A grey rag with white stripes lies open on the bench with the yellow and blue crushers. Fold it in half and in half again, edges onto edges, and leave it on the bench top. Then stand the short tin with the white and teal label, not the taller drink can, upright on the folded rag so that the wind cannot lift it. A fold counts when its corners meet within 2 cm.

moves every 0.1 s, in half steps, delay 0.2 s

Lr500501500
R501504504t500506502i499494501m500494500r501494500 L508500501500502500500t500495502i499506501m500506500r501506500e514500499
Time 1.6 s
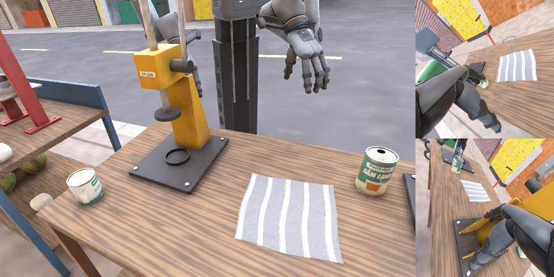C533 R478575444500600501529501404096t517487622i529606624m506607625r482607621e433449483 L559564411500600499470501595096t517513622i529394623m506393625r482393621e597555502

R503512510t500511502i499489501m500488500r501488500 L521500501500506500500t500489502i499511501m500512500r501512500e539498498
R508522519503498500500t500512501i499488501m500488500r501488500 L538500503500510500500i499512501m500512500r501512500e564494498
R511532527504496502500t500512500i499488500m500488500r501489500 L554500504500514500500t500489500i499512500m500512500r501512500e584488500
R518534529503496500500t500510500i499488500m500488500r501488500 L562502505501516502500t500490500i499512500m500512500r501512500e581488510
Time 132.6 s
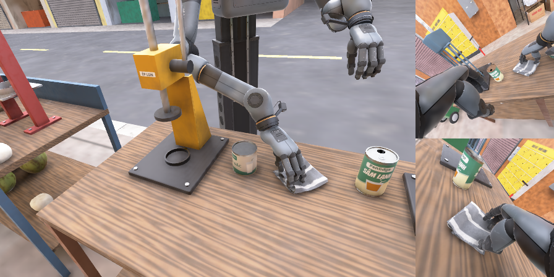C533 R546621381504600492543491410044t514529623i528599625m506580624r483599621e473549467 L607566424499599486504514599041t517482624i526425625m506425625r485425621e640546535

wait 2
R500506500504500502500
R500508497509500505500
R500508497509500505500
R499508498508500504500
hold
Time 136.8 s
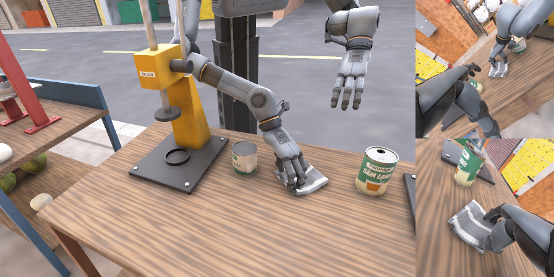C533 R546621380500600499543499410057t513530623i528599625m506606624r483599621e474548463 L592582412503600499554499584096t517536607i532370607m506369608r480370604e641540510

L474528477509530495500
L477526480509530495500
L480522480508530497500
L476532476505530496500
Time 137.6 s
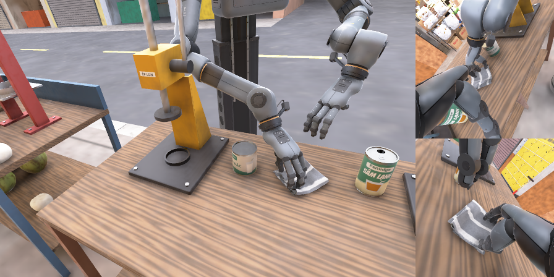C533 R546621380500600499543499410057t513530623i528599625m506606624r483599621e474548463 L580599401510599506586488549096t517536607i532370607m506369608r480370604e627534486

L485544474497520500500
L493526485497512500500
hold
hold
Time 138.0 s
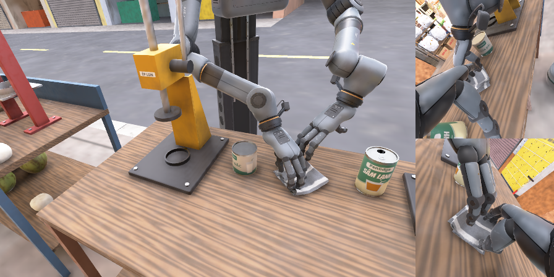C533 R546621380500600499543499410057t514529623i528599625m506606624r483599621e474548463 L575610393512599504593488534096t517536607i532370607m506369608r480370604e613530477

hold
hold
L507514499
L514526499
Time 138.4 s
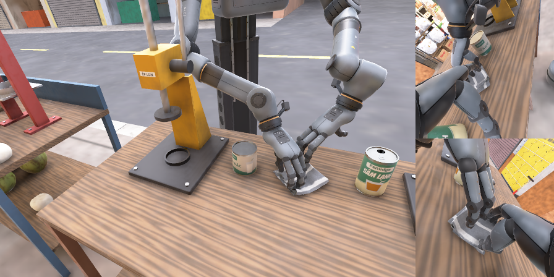C533 R546621380500600499543499410057t513529623i528599625m506606624r483599621e474548463 L575611393511599504594488533096t517536607i532370607m506369608r480370604e613530477

L516526501
L517522502
L516520505
L515514506
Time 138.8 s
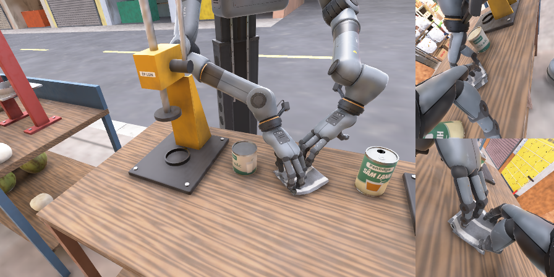C533 R546621380500600499543499410057t513529623i528599625m506606624r483599621e474548463 L578615393511599504594488533096t517536607i532370607m506369608r480370604e611530476

L515512506
L515512503
L512512503
L507512502
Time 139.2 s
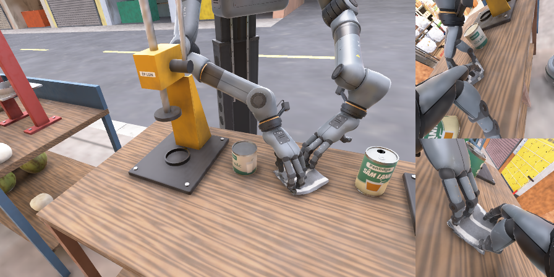C533 R546621380500600499543499410057t513529623i528599625m506606624r483599621e474548463 L582618395512599504594488533096t517536607i532370607m506369608r480370604e611531477

L506510501
L504508499
hold
hold
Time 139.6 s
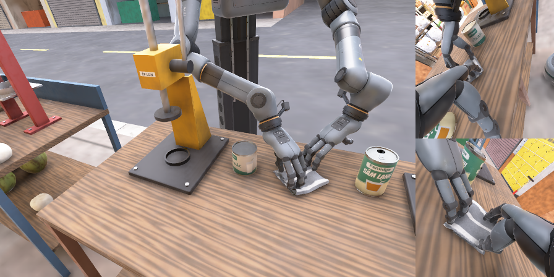C533 R546621380500600499543499410057t513529623i528599625m506606624r483599621e474548463 L583620395511599504594488533096t517536607i532370607m506369608r480370604e610531477

hold
hold
L500504500
hold
L500504500
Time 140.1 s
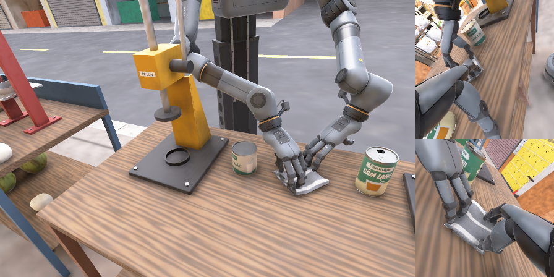C533 R546621380500600499543499410057t513529623i528599625m506606624r483599621e474548463 L583621395511599504594488533096t517536607i532370607m506369608r480370604e610531476

L502504499
L502506499
hold
hold
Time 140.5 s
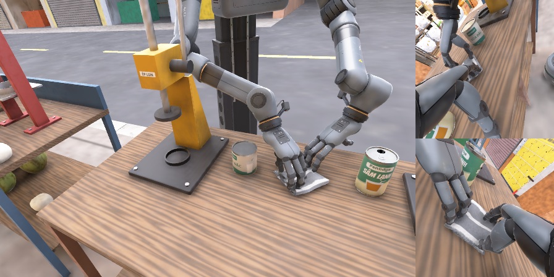C533 R546621380500600499543499410057t513530623i528599625m506606624r483599621e474548463 L584622395511599504594488533096t517536607i532370607m506368607r480369604e609531476

hold
R497502500 L500498500
R497496500 L500490500
R500492500 L500474500
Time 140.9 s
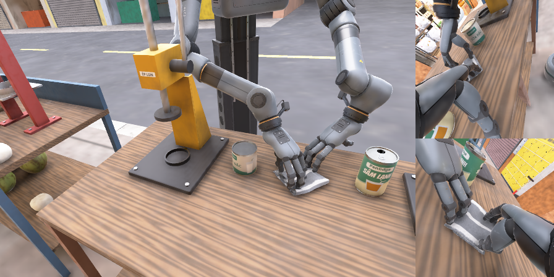C533 R546621380500600499543499410057t513530623i528599625m506606624r483599621e474548463 L583622395511599504594488533096t517536607i532370606m506368607r480369604e609531476

R500484500 L503458500
R500472500 L507444509500496500500
R498464501 L514434517501490502500
R497462502500506500500 L520440525500480503500
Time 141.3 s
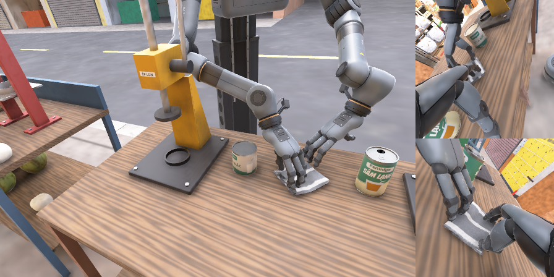C533 R545618380500600499543499410056t514530623i528599625m506607624r483599621e472547463 L584613396512599504593488534096t517536607i532370606m506369608r480369604e619532480

R494472502500508500500 L518458524500478503500
L511482514
L502498503500496500500
L499502498
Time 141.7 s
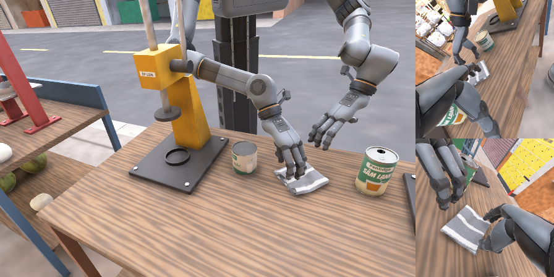C533 R545612381500600499540499408056t514530623i528599625m506607624r483599621e470547464 L588604400510599505589489545096t517536607i532370606m506369608r480369604e630535489

hold
R501498502
hold
hold
